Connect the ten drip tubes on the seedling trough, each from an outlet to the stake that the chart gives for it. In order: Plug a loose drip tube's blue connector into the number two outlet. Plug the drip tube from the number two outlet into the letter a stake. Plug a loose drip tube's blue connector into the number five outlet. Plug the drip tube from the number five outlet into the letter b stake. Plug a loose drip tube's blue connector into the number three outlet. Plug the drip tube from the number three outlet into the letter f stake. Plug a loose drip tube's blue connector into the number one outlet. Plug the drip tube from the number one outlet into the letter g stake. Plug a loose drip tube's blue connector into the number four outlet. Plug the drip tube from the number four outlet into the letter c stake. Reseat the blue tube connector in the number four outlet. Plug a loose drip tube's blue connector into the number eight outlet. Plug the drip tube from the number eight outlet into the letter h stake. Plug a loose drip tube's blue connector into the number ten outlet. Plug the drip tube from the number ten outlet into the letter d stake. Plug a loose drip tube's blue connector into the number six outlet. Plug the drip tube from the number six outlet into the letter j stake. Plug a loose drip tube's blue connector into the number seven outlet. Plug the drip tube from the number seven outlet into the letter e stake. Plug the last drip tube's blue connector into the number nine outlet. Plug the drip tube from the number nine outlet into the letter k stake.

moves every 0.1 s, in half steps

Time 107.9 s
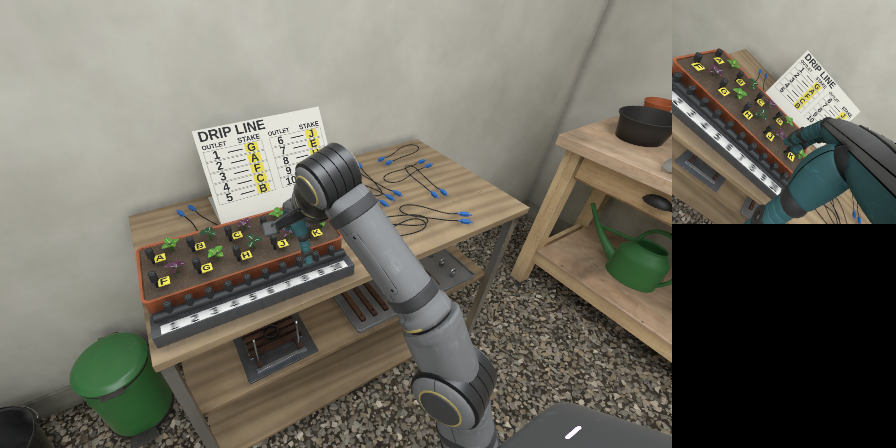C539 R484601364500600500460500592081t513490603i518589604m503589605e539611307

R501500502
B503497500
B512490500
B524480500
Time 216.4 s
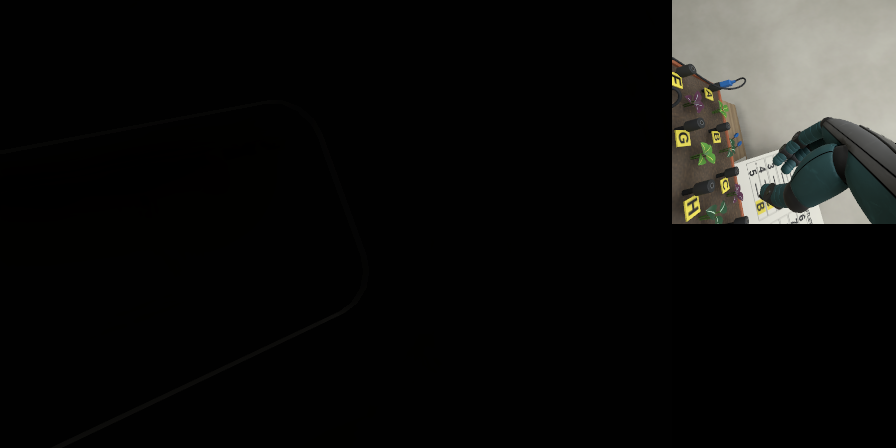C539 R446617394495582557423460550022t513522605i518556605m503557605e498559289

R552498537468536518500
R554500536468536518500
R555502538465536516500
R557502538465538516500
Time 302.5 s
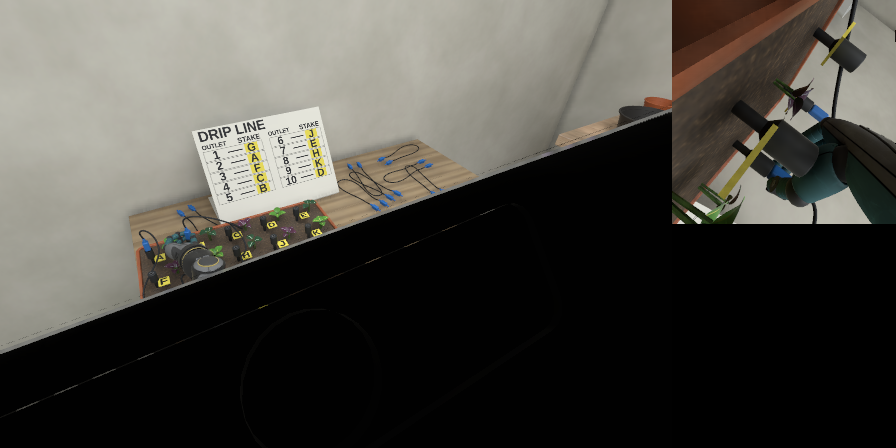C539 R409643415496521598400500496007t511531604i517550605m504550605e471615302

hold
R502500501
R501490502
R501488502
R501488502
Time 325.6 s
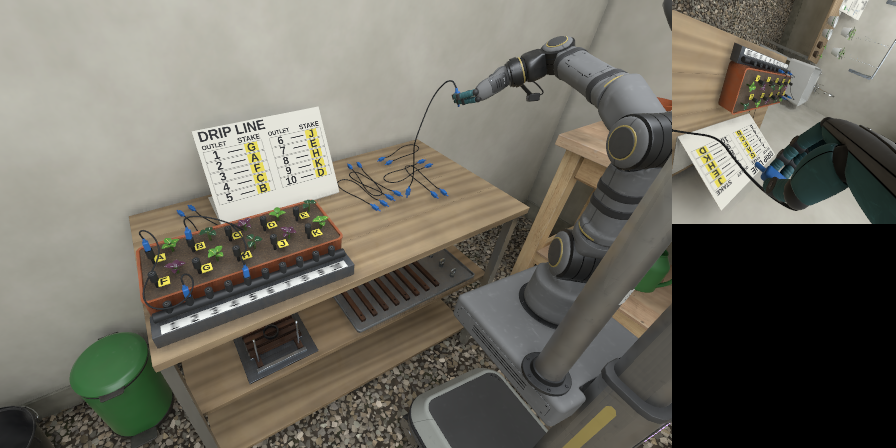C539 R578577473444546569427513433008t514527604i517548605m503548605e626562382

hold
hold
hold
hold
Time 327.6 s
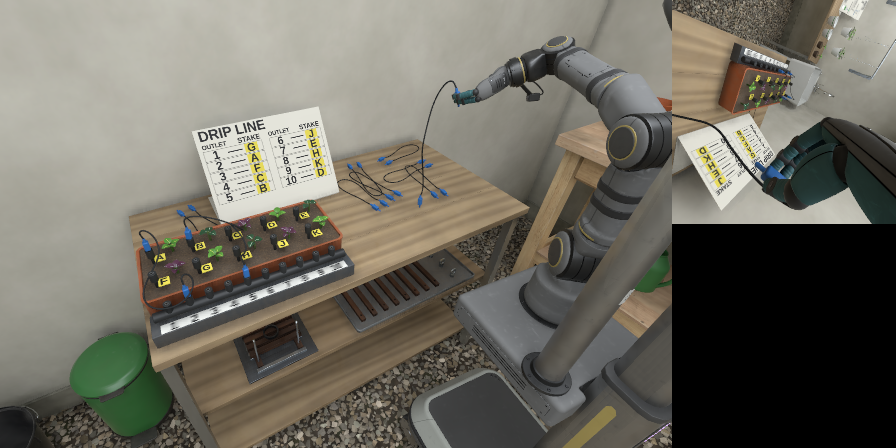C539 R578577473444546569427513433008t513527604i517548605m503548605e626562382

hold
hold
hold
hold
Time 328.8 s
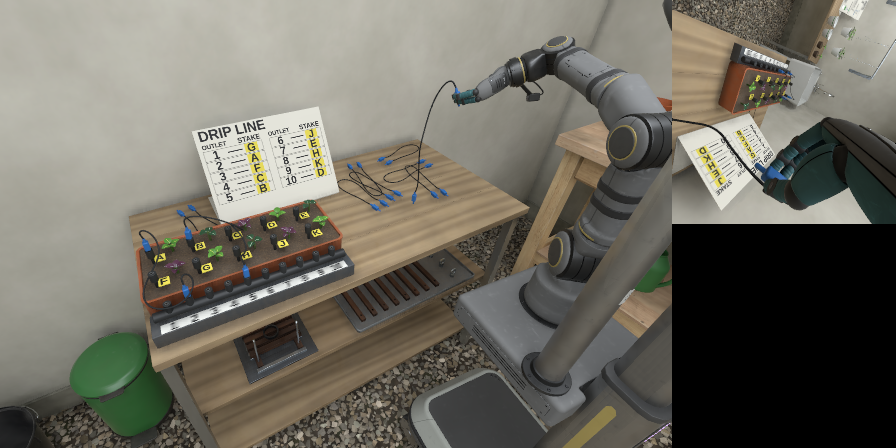C539 R578577473444546569427513433008t513527604i517548605m503548605e626562382

hold
hold
hold
hold
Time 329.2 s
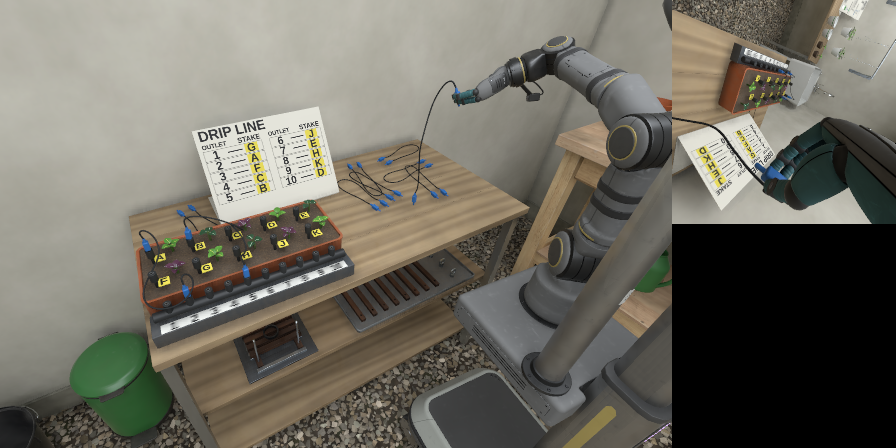C539 R578577473444546569427513433008t513527604i517548605m503548605e626562382

hold
hold
hold
hold
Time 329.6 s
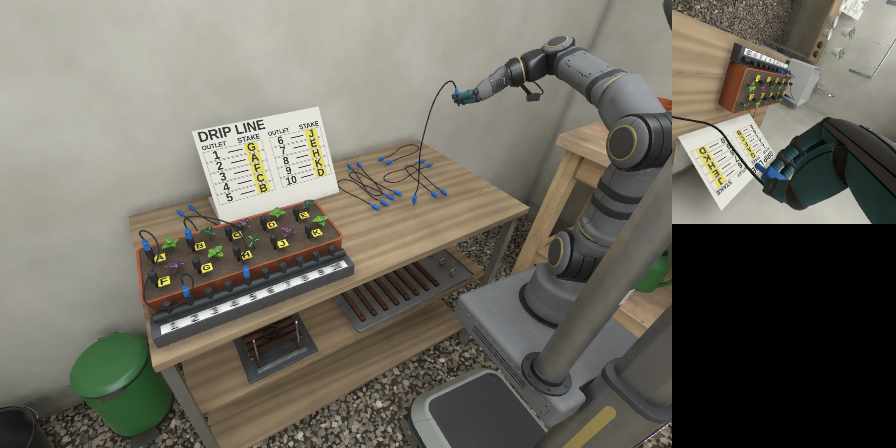C539 R578577473444546569427513433008t513527604i517548605m503548605e626562382

hold
hold
hold
hold
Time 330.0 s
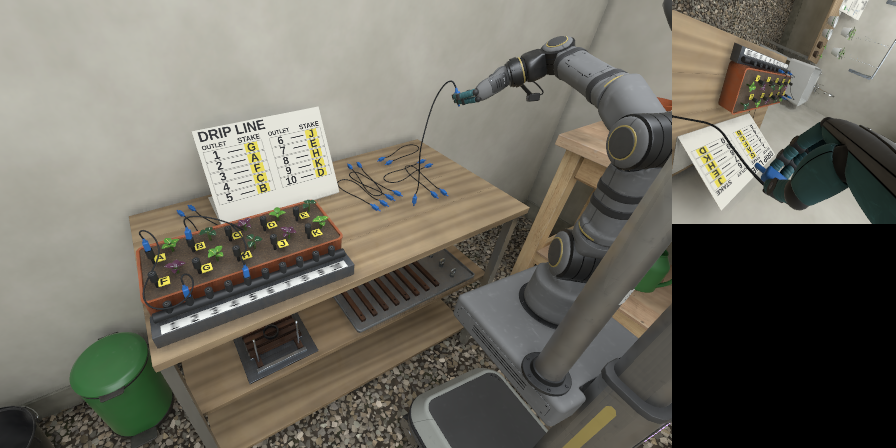C539 R578577473444546569427513433008t513527604i517548605m503548605e626562382

hold
hold
hold
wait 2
B495504500
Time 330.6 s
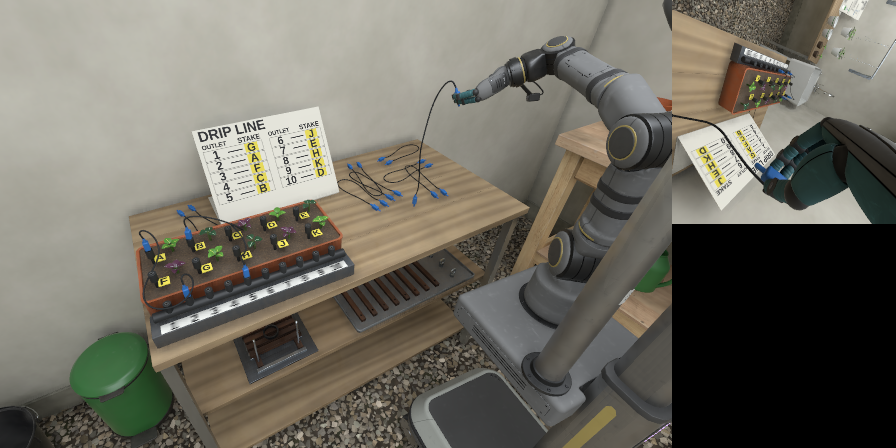C539 R578577473444546569427513433008t513527604i517548605m503548605e626562382

B486510500
B476517500
B467523501
B459529501
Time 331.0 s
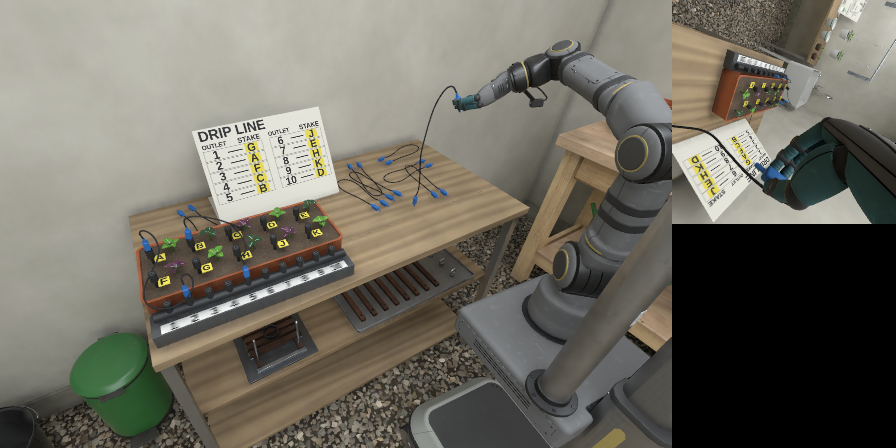C539 R575577461444546569427513433008t513527604i517548605m503548605e624562372

B452534501
B446538501
B442540501
B440541501
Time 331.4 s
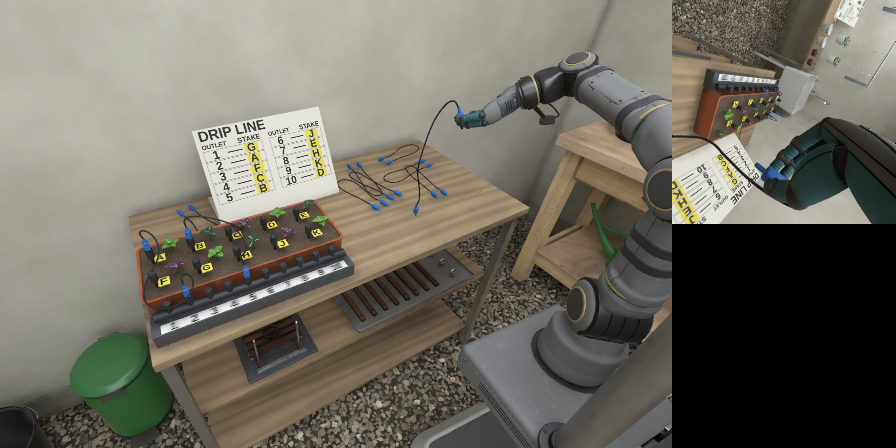C539 R570577434444546569427513433008t513527604i517548605m503548605e619562347

B441542501
B442541501
B445539501
B449535501
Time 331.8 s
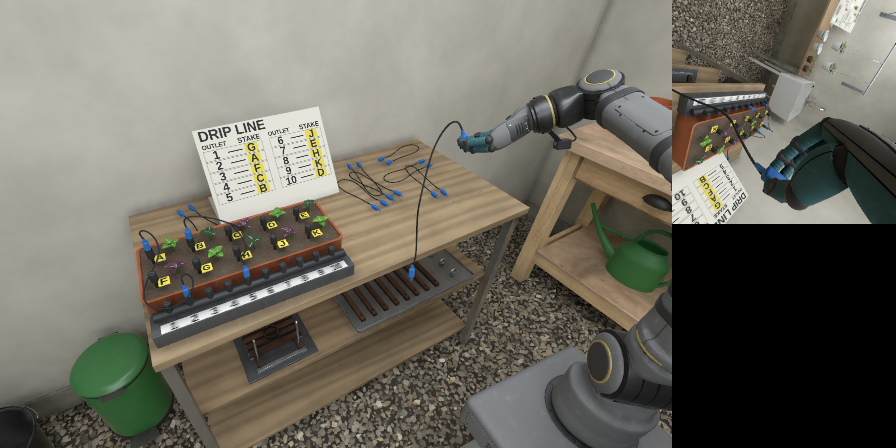C539 R564576407444546569428513432008t513527604i517547605m503548605e614562320

Rt502516495i500490496m501494497 B456531501
B464525501
B473519501
B483512500
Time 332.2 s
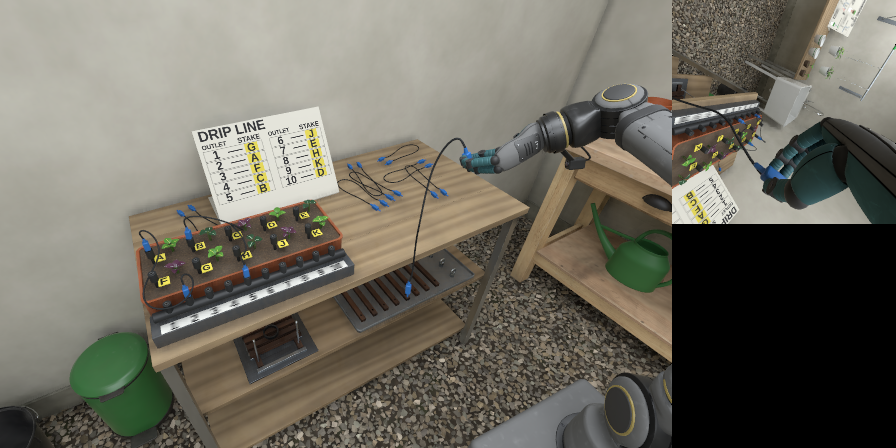C539 R560576390444546569428513432008t513527604i518547605m504548605e610562302

B492506500
B498507500
B500514500
B499525500
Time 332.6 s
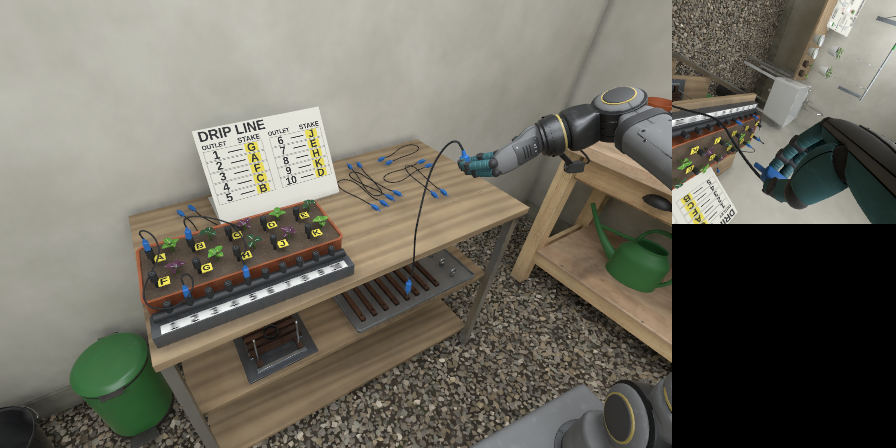C539 R558577388444546569428513432008t513527604i518547605m504548605e607562298

B498536500
B498546500
B498554500
B497561500
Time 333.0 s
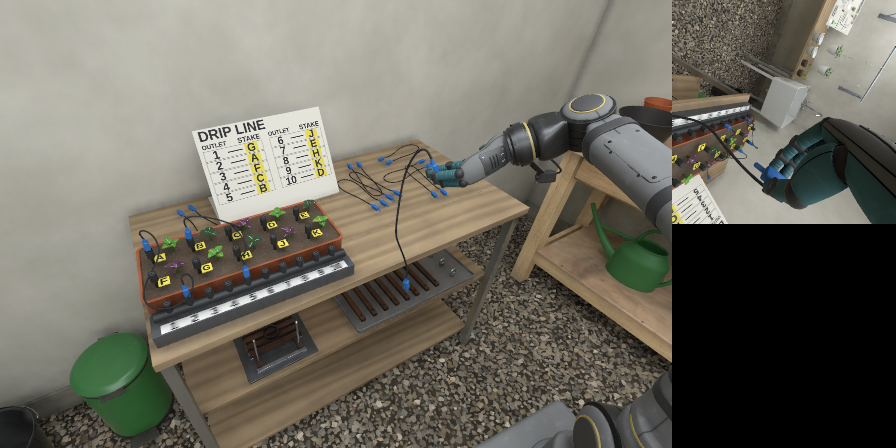C539 R541577380444546569428513432008t513527604i518547605m504548605e592562291

B496568500
B496572500
B496574500
B496575500
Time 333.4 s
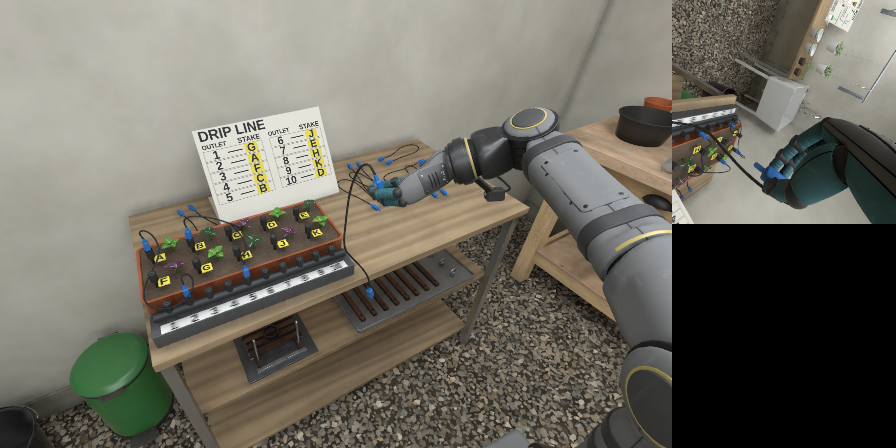C539 R515577367444546569428513432008t513527604i518547605m504548605e568562278

B496574500
B497571500
B497567499
Rt503516494 B497561499
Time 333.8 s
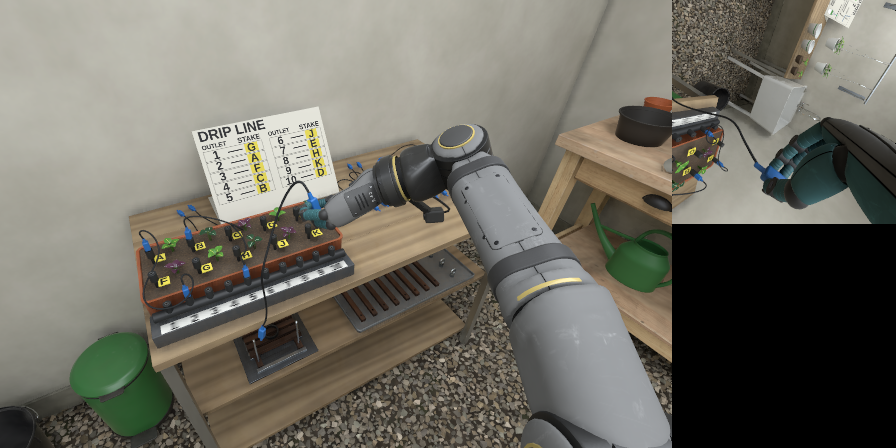C539 R490577354444546569428513432008t513527604i518547605m504548605e542562265

B497553500
B498544500
B499535500
B499524500
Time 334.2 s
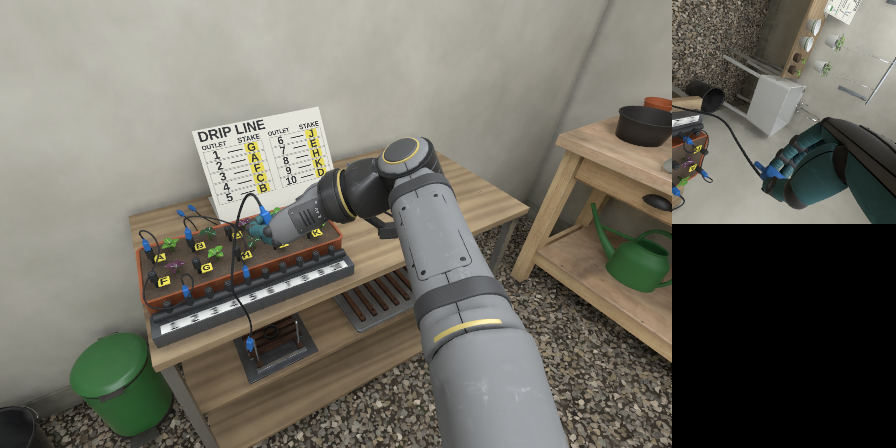C539 R475577347444546569428513432008t514528604i518548605m504548605e525562257

B499513500
hold
hold
hold
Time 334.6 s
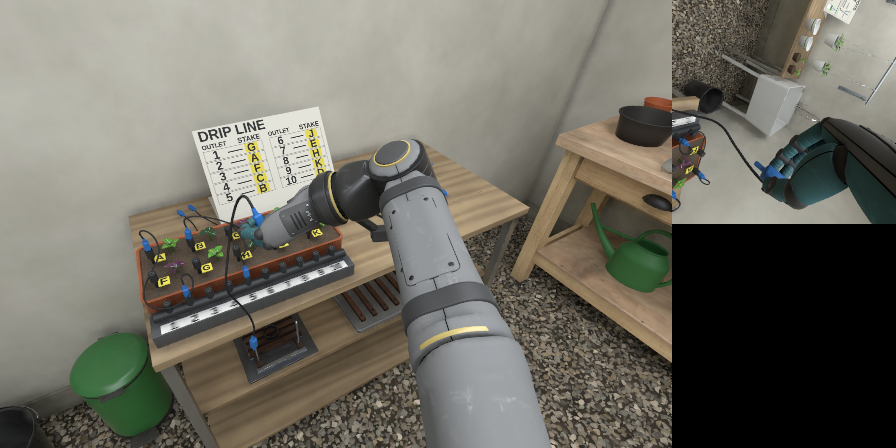C539 R474577346444546569428513432008t514528604i518548605m504548605e523562255

hold
R501500502
hold
hold
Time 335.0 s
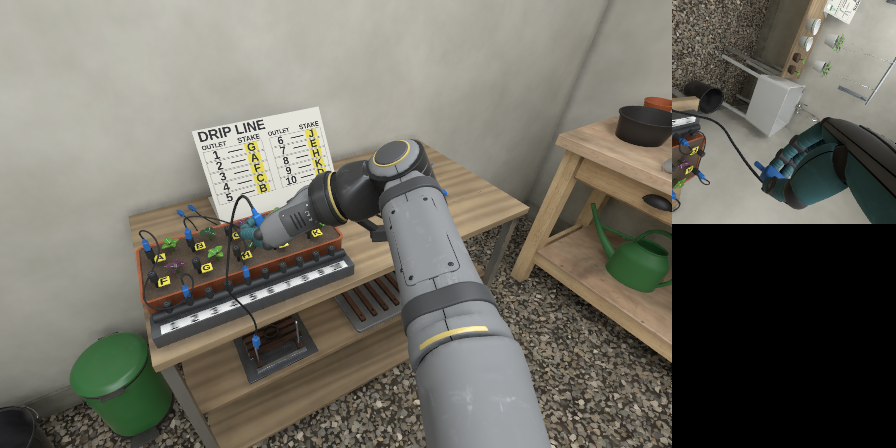C539 R474577346444546569428513432008t514528604i518548605m504548605e523562255

hold
Re513500500
hold
Re523500502
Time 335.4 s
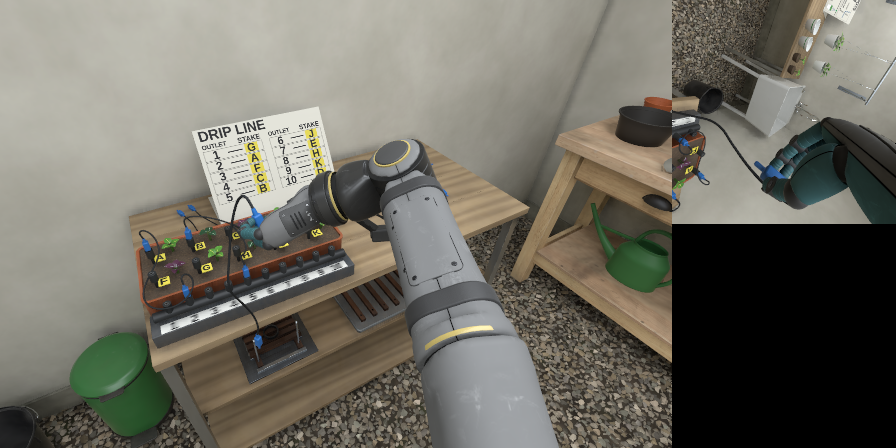C539 R474577346444546569428513432008t514528604i518548605m504548605e524562256

hold
Re526500503
hold
Re528500504
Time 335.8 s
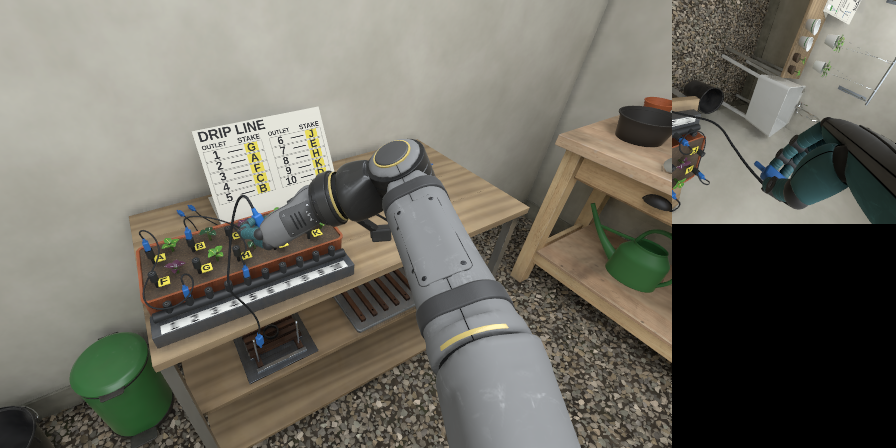C539 R474577346444546569428513432008t514528604i518548605m504548605e527562256

hold
Rt500516494e531502506
Re533502505
Re537504506
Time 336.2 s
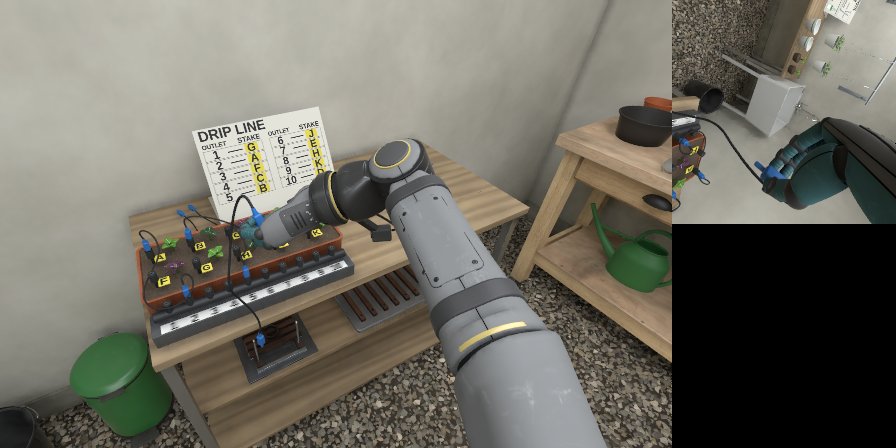C539 R474577346444545569428513432008t514528604i518548605m504548605e531562256

Re538504508
Re541506511
Re548508513
Re553512518
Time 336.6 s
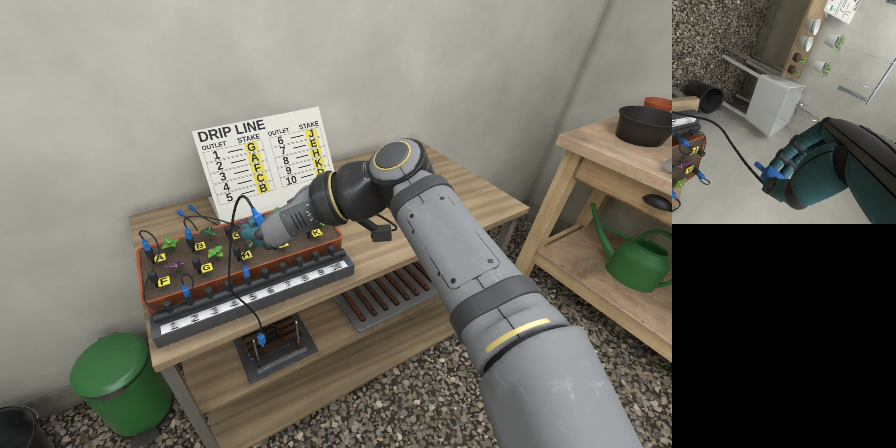C539 R474577346444545569428513432008t514528604i518548605m504548605e537563258

Re561516522
Re566520527
Re570524532
Re572530539
